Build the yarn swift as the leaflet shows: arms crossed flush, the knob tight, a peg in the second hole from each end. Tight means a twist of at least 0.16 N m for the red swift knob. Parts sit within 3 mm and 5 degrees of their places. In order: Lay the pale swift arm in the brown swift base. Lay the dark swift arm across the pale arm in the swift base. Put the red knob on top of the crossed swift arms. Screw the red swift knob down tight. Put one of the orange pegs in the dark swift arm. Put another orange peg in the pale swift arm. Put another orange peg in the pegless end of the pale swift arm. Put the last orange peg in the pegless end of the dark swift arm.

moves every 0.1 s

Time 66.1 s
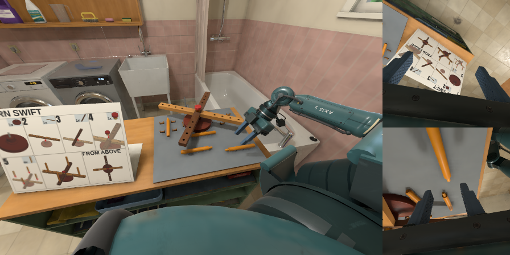C543 R552604342451587491518500402048e621550285 L413503274500600500413500451110e404474204 E471543

R501521498e500493503
R500508499500500500500e500495502
hold
hold
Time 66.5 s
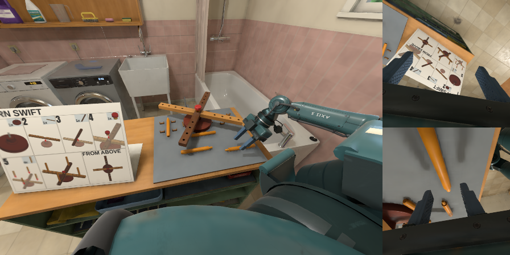C543 R552610341450586491519500402048e621548285 L413503274500600500413500451110e405474204 E471543

R500500501500500500486
hold
R500500500
hold
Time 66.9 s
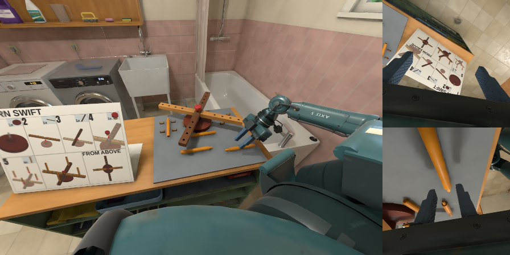C543 R552610342450586491519500402034e621548285 L413503274500600500413500451110e405474204 E471543

R500501500
R499509500
R498518500500499499500e498490510
R499522500e497489512
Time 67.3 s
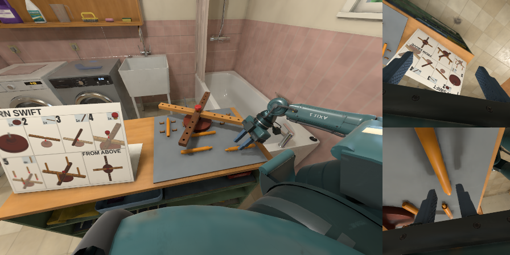C543 R552613342451586490519500402034e621547287 L413503274500600500413500451110e404474204 E471543

R499519500500499500500e497490511
R500511500
R500504500
hold
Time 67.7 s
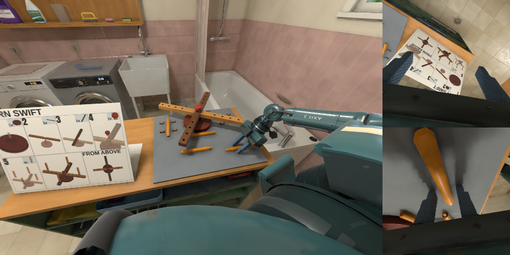C543 R552619341451586490520500402034e620544290 L413503274500600500413500451110e404474204 E471543

hold
R500500500500500500473
hold
hold
